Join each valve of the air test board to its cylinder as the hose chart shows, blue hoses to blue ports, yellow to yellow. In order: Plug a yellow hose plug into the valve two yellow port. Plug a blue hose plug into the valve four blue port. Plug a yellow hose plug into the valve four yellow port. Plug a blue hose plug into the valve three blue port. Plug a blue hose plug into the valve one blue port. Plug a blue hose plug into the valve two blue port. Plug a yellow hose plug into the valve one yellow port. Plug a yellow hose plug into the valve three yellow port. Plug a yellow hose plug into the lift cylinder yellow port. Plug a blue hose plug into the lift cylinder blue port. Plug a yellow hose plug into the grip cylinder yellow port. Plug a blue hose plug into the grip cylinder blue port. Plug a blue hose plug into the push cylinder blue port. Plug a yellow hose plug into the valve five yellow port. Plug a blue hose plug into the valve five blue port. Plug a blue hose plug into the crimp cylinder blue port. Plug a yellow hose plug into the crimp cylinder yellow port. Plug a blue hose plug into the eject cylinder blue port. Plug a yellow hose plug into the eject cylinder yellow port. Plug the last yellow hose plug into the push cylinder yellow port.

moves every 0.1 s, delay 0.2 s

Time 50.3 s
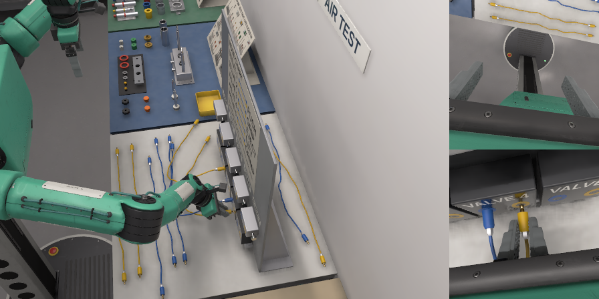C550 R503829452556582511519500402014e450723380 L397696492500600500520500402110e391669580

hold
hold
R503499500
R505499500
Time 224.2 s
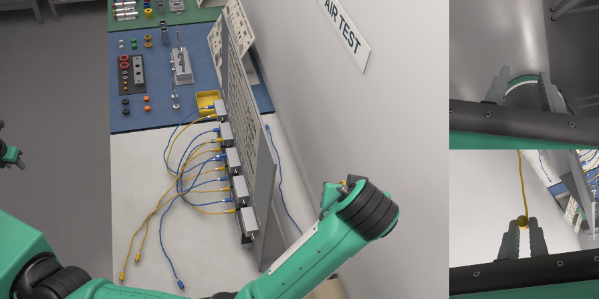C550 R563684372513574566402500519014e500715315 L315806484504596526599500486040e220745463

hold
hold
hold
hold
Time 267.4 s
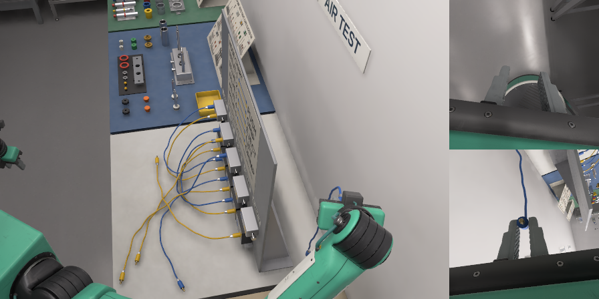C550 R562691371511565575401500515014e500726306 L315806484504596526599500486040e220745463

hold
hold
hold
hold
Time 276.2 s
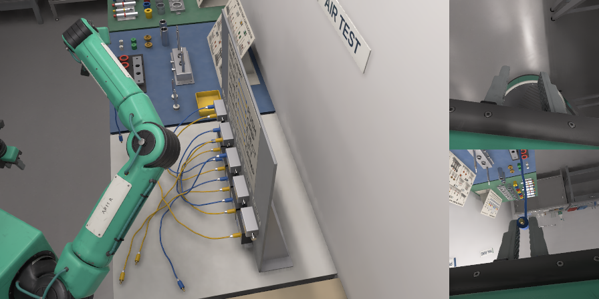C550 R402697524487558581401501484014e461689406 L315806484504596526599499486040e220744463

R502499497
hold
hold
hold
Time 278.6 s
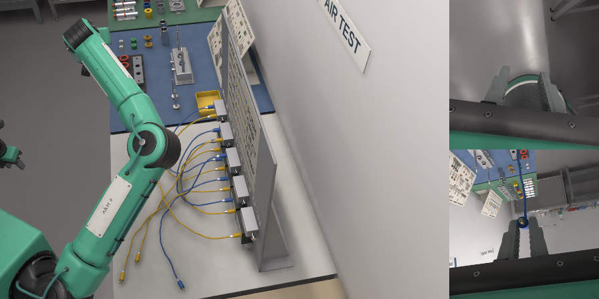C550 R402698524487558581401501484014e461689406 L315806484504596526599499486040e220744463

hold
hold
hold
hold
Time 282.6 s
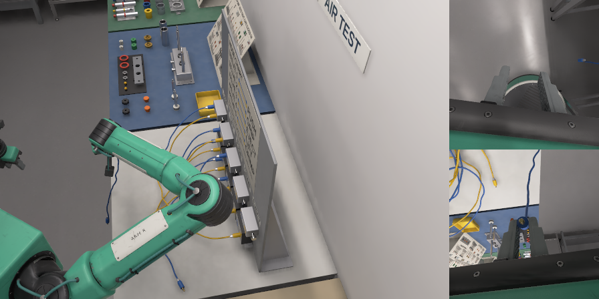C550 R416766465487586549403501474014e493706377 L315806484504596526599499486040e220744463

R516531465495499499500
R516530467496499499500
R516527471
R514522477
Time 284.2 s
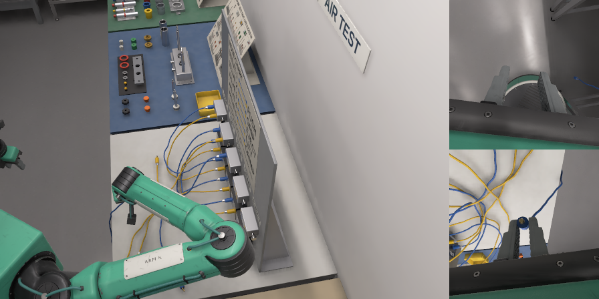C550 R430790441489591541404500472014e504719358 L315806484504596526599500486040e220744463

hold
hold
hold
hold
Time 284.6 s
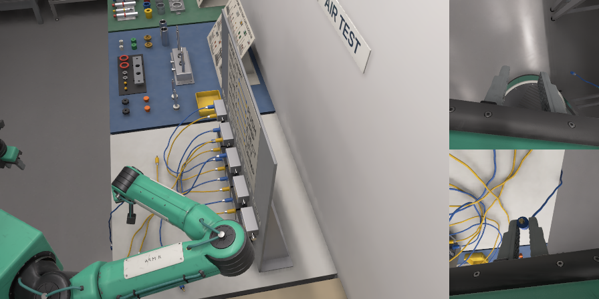C550 R430790441489591541404501472014e503719358 L315806484504596526599499486040e220744463

hold
hold
hold
hold
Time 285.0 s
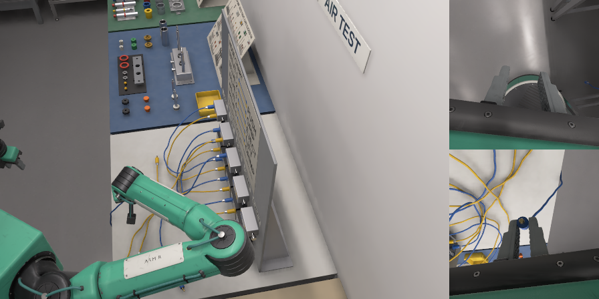C550 R430790441489591541404500472014e503719358 L315806484504596526599499486040e220744463

hold
hold
hold
hold
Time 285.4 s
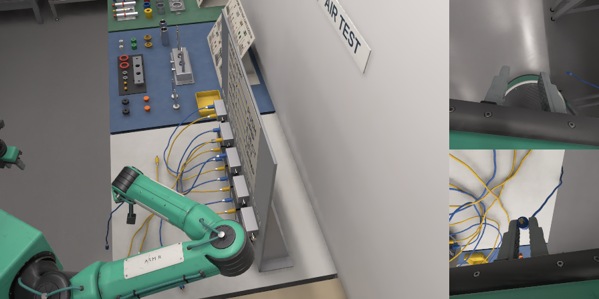C550 R430790441489591541404500472014e503719358 L315806484504596526599499486040e220744463

hold
hold
hold
hold
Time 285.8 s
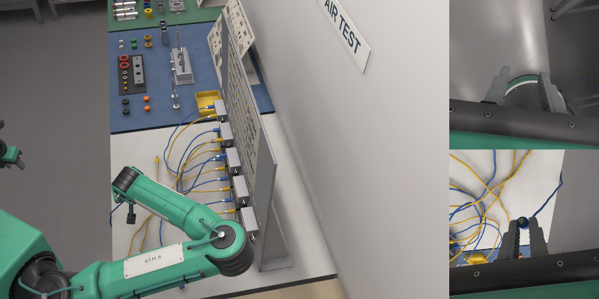C550 R430790441489591541404500472014e503719358 L315806484504596526599499486040e220744463

hold
hold
hold
hold
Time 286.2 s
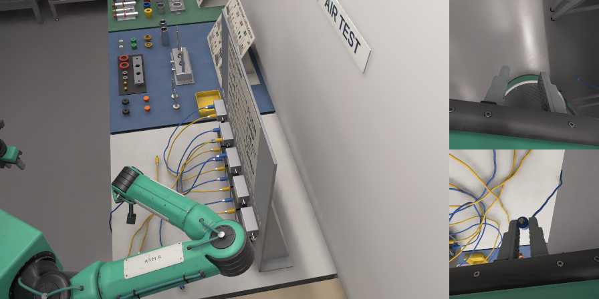C550 R430790441489591541404500472014e503719358 L315806484504596526599499486040e220744463

hold
hold
hold
hold
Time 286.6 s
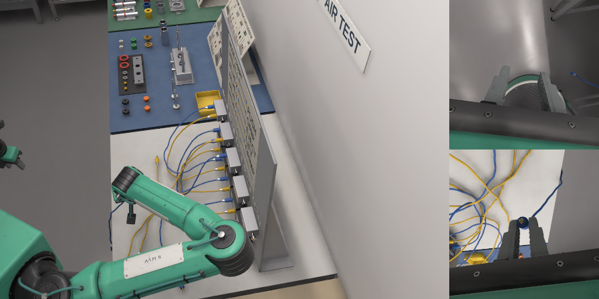C550 R430790441489591541404500472014e503719358 L315806484504596526599499486040e220744463

hold
hold
hold
hold
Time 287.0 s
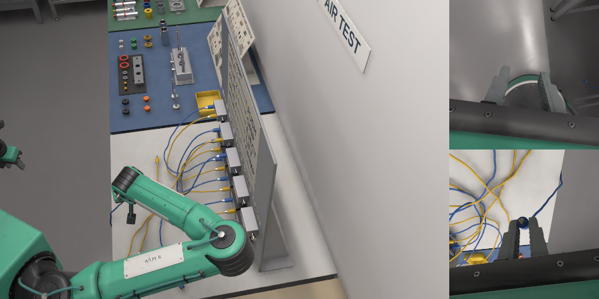C550 R430790441489591541404500472014e503719358 L315806484504596526599499486040e220744463

hold
hold
hold
hold
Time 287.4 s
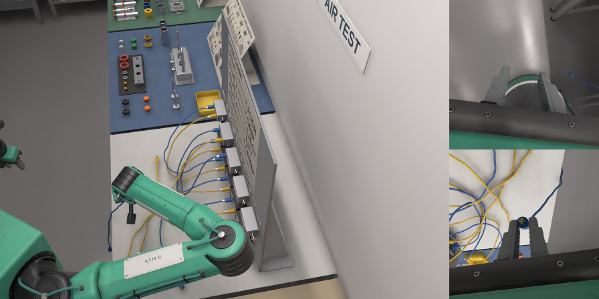C550 R430790441489591541404500472014e503719358 L315806484504596526599499486040e220744463

hold
hold
hold
hold
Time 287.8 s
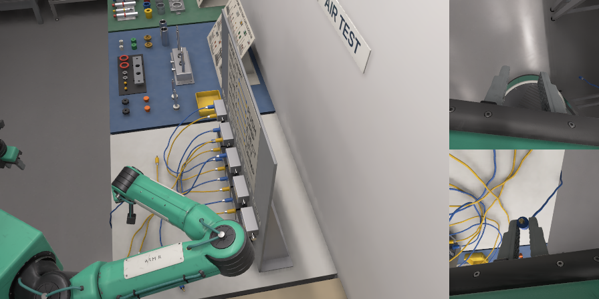C550 R430790441489591541404500472014e503719358 L315806484504596526599499486040e220744463

hold
hold
hold
hold
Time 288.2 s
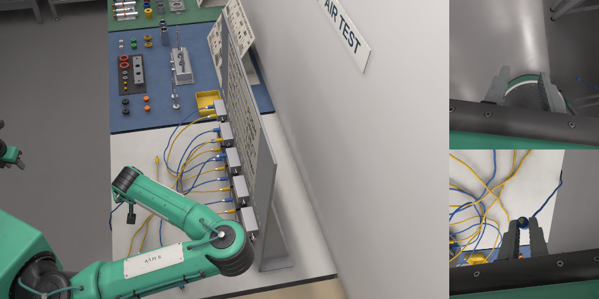C550 R430790441489591541404500472014e503719358 L315806484504596526599499486040e220744463

hold
R497496501
R493493504
R489490507
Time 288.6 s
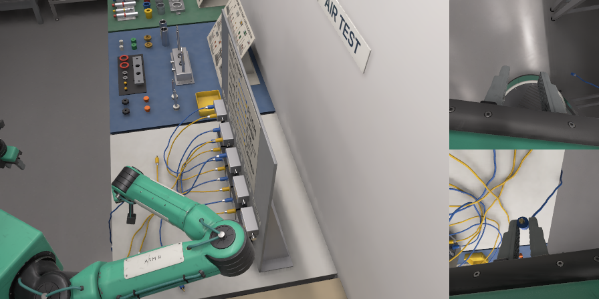C550 R430790441489591541404500472014e503718359 L315806484504596526599500486040e220744463

R485487510
R481482513
R478478515e486481527
R477474516
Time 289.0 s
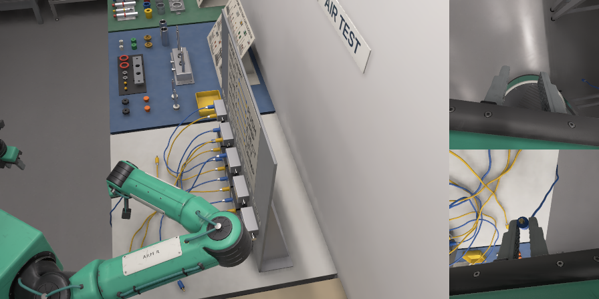C550 R424785445489591541404501472014e500714366 L315806484504596526599500486040e220744463

R476470516
R478468515
R480467514e484480516
R481466514502500501500
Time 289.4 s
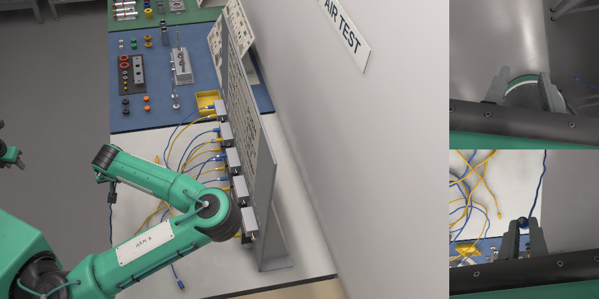C550 R415775452489591540404501472014e494706376 L315806484504596526599500486040e220744463

R481464515503501501500
R482463516504501501500
R483463517505501501500e484482510
R484463516506501501500
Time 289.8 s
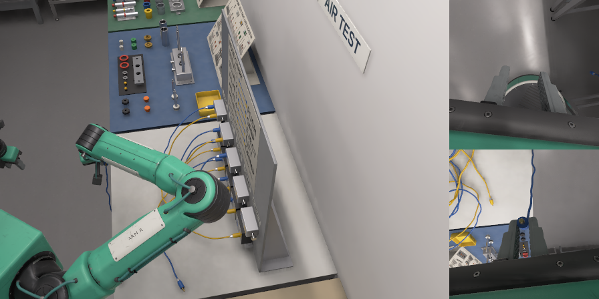C550 R406760458488590543404500473014e487698381 L315806484504596526599500486040e220744463

R485460515506501501500
R486459515506501501500
R487460515506502501500
R489461517507502502500e486486505
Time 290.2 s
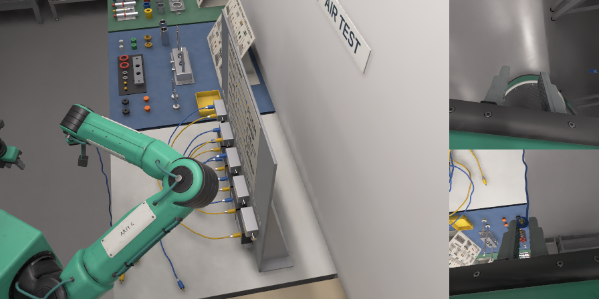C550 R399744466488586550403501474014e481691384 L315806484504596526599499486040e220744463

R490462518507502502500
R492462519507501501500
R495462519507501501500
R496461521507502502500
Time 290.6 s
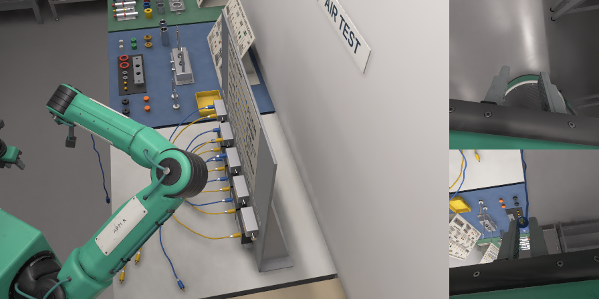C550 R394729473487581557403501477014e475685386 L315806484504596526599499486040e220744463

R497462522507502502500e487491506
R499462523507502501500
R502463523507502501500
R506463523507501501500
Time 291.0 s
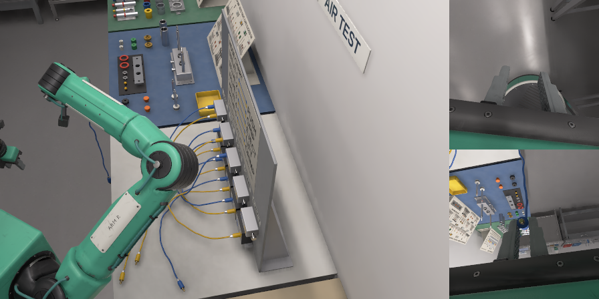C550 R392713483487575565402501479014e470682388 L315806484504596526599500486040e220744463

R509465525507501501500
R512470527506502501500
R515476529506502501500
R518481529506501501500
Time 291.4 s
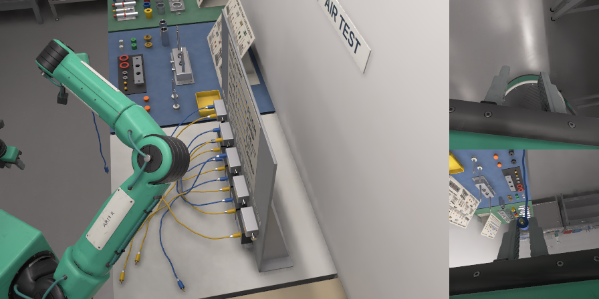C550 R395698494487569571402501482014e466681391 L315806484504596526599499486040e220744463

R520486529505501501500e497506511
R522492528504501501500
R522497525504501501500
R521502521
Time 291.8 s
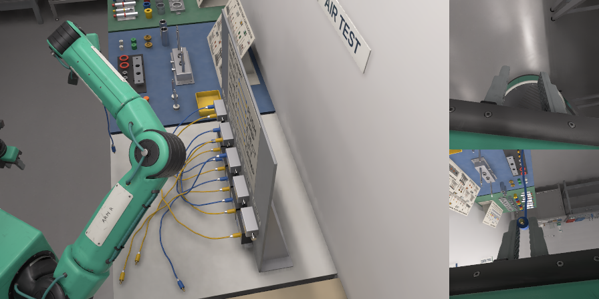C550 R402692507488564576401501483014e465683396 L315806484504596526599499486040e220744463

R520504519
R518505517501500500500
R517506515
R515505512
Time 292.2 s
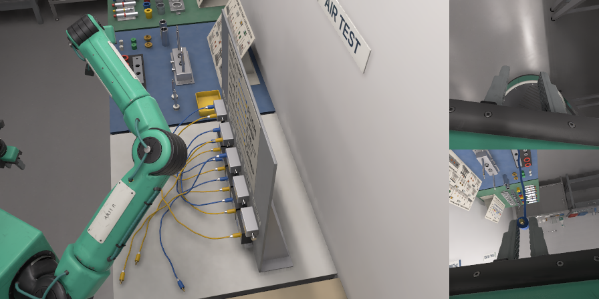C550 R410693517488562577401500484014e465687400 L315806484504596526599499486040e220744463

R513504508
R510503506
R508503505
R506503504
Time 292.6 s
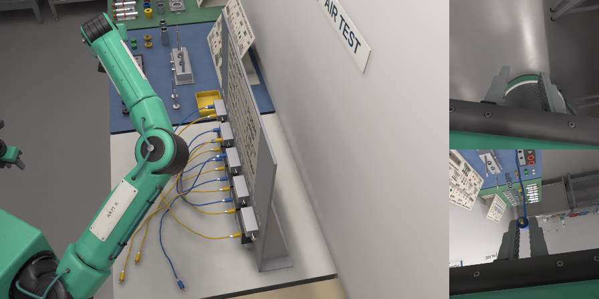C550 R416695523488562578401501484014e466690402 L315806484504596526599499486040e220744463

R505502502
hold
R502499498
hold
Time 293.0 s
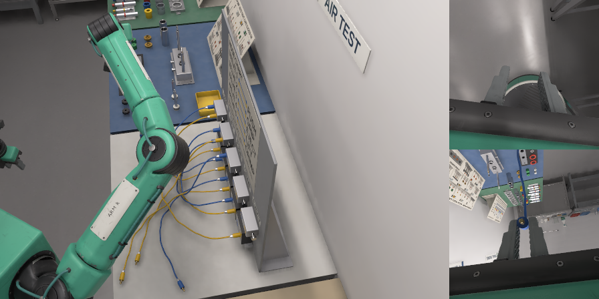C550 R418697525488562578401501484014e466692403 L315806484504596526599499486040e220744463

hold
hold
hold
hold
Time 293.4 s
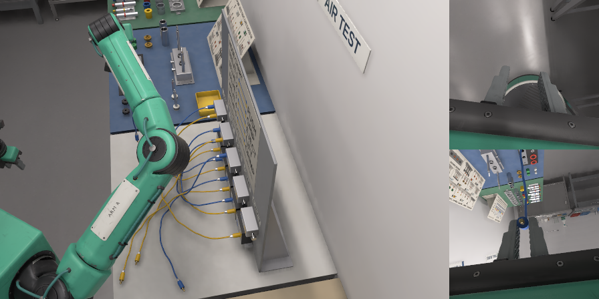C550 R418697525488562578401501484014e466692403 L315806484504596526599499486040e220744463

R500499497
hold
hold
R501498498
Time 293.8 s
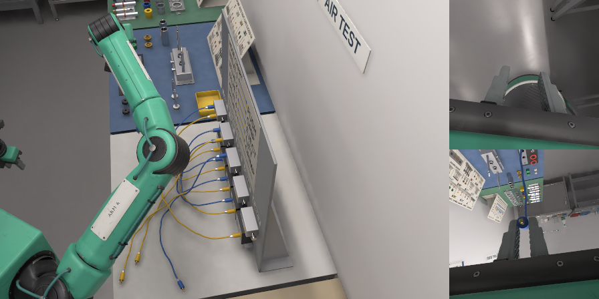C550 R418697525488562578401501484014e466692403 L315806484504596526599499486040e220744463

hold
hold
hold
hold
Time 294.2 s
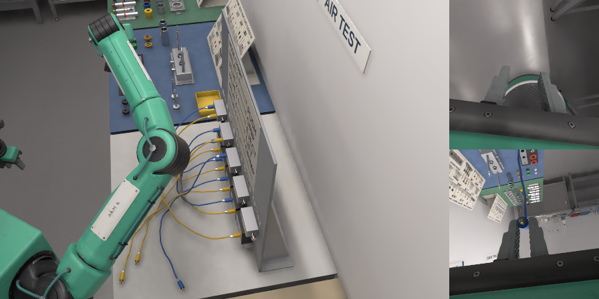C550 R418697525488562578401501484014e466692403 L315806484504596526599499486040e220744463

hold
hold
hold
hold
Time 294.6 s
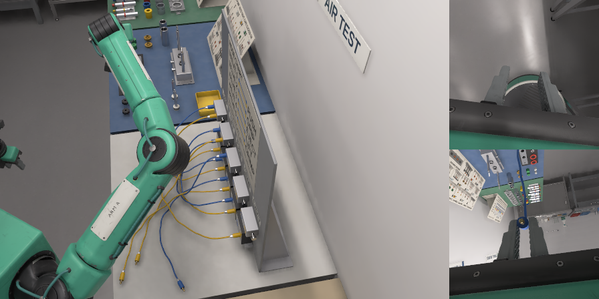C550 R418697525488562578401501484014e466692403 L315806484504596526599499486040e220744463

hold
hold
hold
hold
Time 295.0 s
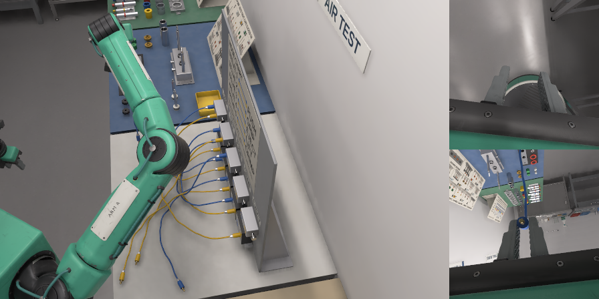C550 R418697525488562578401501484014e466692403 L315806484504596526599499486040e220744463

hold
hold
hold
hold
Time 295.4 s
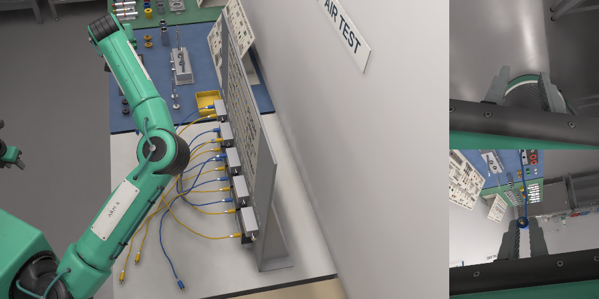C550 R418697525488562578401501484014e466692403 L315806484504596526599499486040e220744463

hold
hold
hold
hold
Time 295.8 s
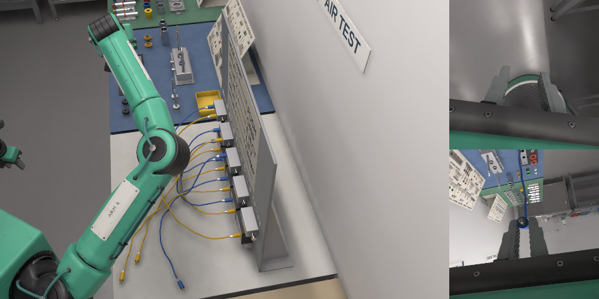C550 R418697525488562578401501484014e466692403 L315806484504596526599499486040e220744463

hold
hold
hold
hold
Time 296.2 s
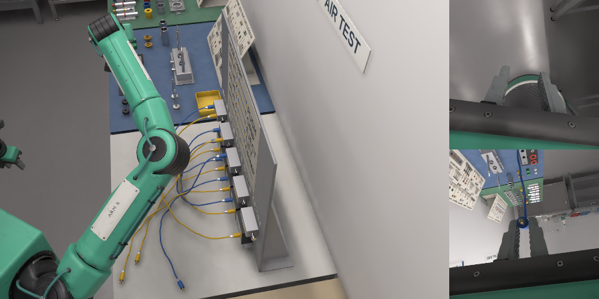C550 R418697525488562578401501484014e466692403 L315806484504596526599499486040e220744463

hold
hold
hold
hold
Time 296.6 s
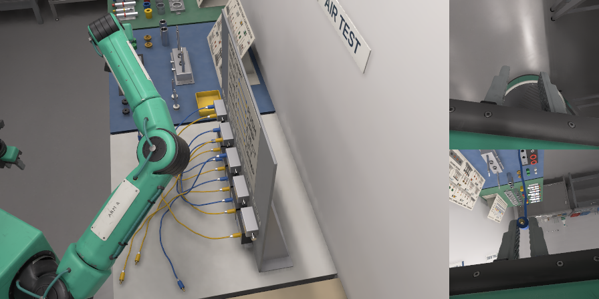C550 R418697525488562578401501484014e466692403 L315806484504596526599499486040e220744463

hold
hold
hold
hold
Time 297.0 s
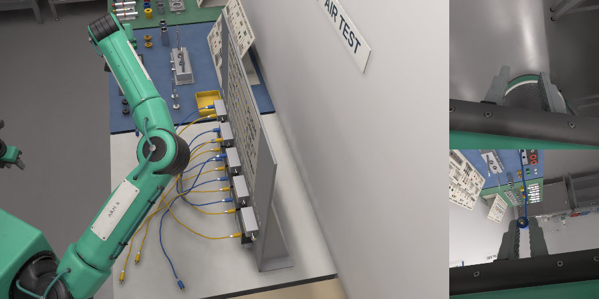C550 R418697525488562578401501484014e466692403 L315806484504596526599499486040e220744463

hold
hold
hold
hold
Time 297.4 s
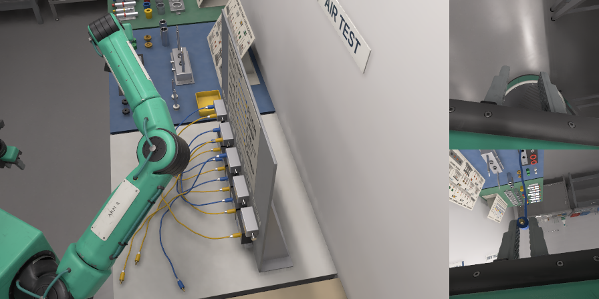C550 R418697525488562578401501484014e466692403 L315806484504596526599499486040e220744463

hold
hold
hold
hold
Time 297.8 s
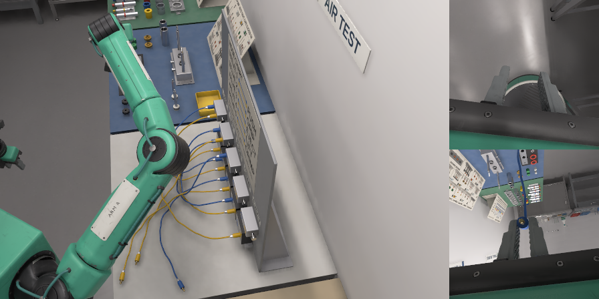C550 R418697525488562578401501484014e466692403 L315806484504596526599499486040e220744463

hold
hold
hold
hold
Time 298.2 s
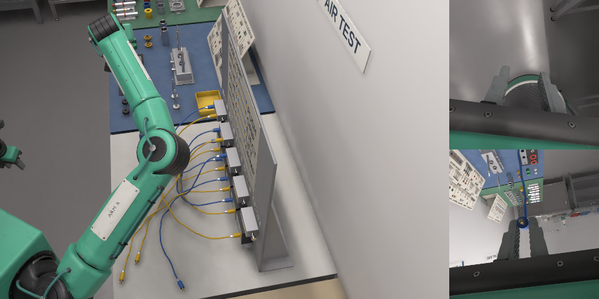C550 R418697525488562578401501484014e466692403 L315806484504596526599499486040e220744463

hold
hold
hold
hold
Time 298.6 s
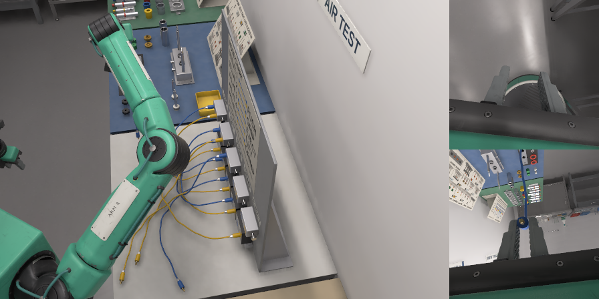C550 R418697525488562578401501484014e466692403 L315806484504596526599499486040e220744463

hold
hold
hold
hold
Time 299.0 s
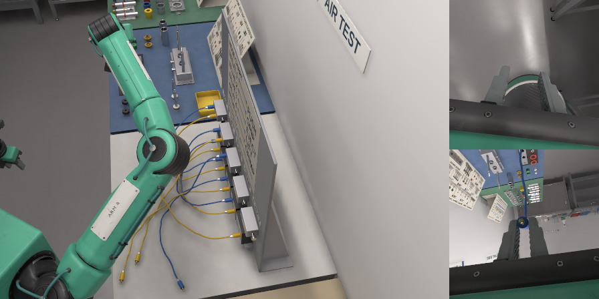C550 R418697525488562578401501484014e466692403 L315806484504596526599499486040e220744463

hold
hold
hold
hold
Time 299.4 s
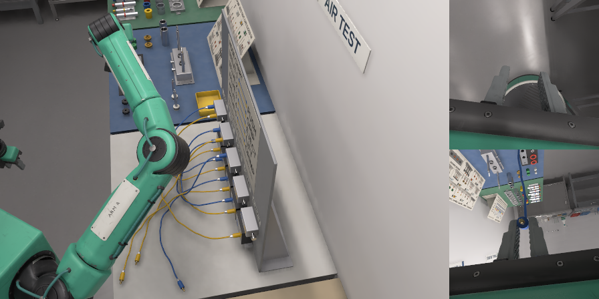C550 R418697525488562578401501484014e466692403 L315806484504596526599499486040e220744463

hold
hold
hold
hold
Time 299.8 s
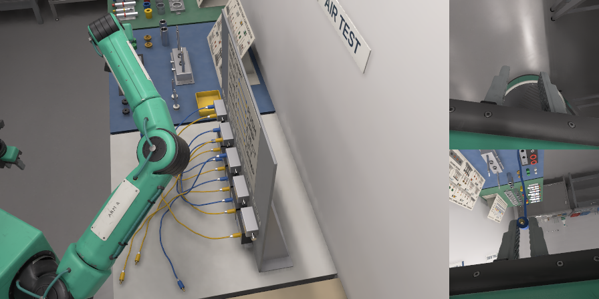C550 R418697525488562578401501484014e466692403 L315806484504596526599499486040e220744463

hold
hold
hold
hold
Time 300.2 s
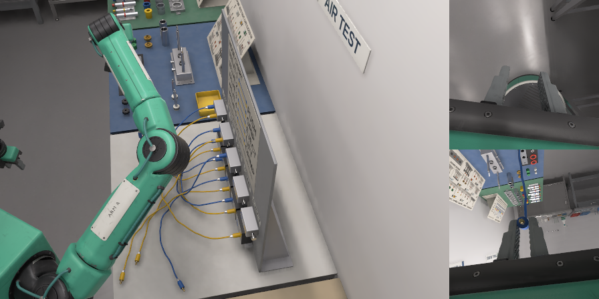C550 R418697525488562578401501484014e466692403 L315806484504596526599499486040e220744463

hold
hold
hold
hold
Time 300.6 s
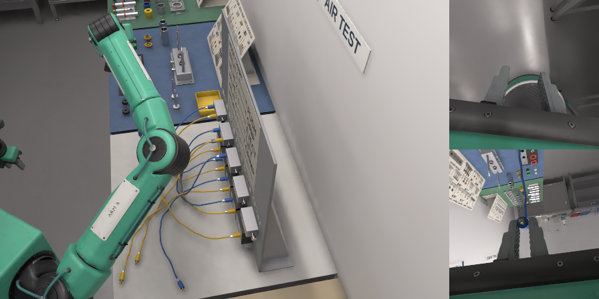C550 R418697525488562578401501484014e466692403 L315806484504596526599499486040e220744463

R501504493
R502510489
R503517484
R504522480e516504486
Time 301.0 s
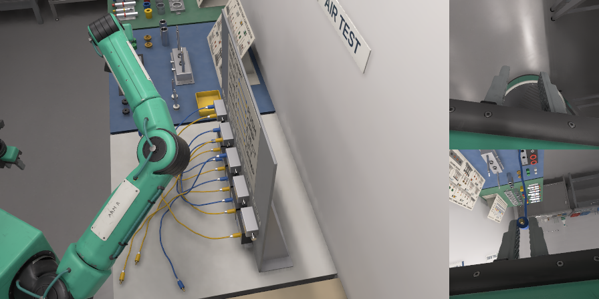C550 R418698523488562578401501484014e468692401 L315806484504596526599499486040e220744463

R505527476499500500500
R506529473
R505530471498499500500
R505528470497499500500
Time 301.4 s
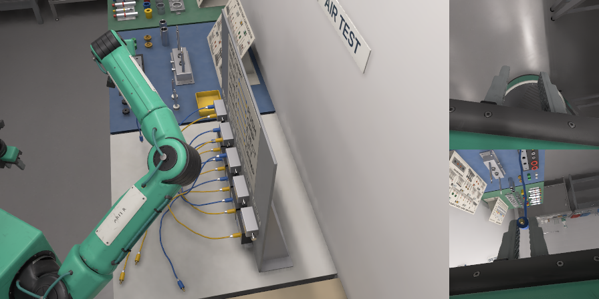C550 R420708516488562577401501484014e476694394 L315806484504596526599499486040e220744463

R505526470497499500500
R506527469497499500500
R508527468497499500500e516508479
R509527467497499499500
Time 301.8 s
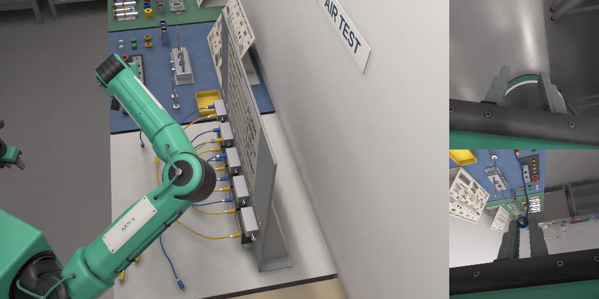C550 R422720504487564575401501483014e484698386 L315806484504596526599499486040e220744463

R507526468497499499500
R505526469
R505526470497500500500
R506526470497499500500
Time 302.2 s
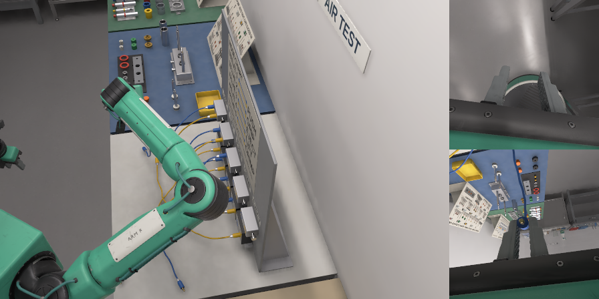C550 R425732491487567573402501482014e491701377 L315806484504596526599499486040e220744463

R507525469
R508525469498499500500e512511478
R507524469
R506522472
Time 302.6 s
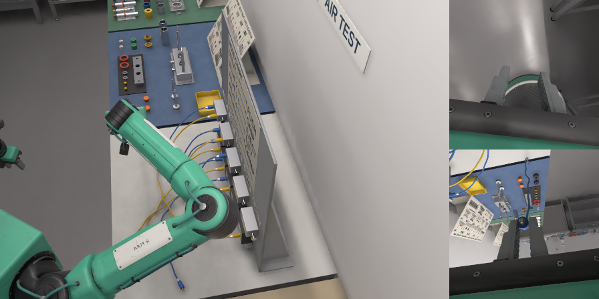C550 R428743479486569571402500481014e497706368 L315806484504596526599499486040e220744463

R505520476499500500500
R504516480
R503511485
R503507489
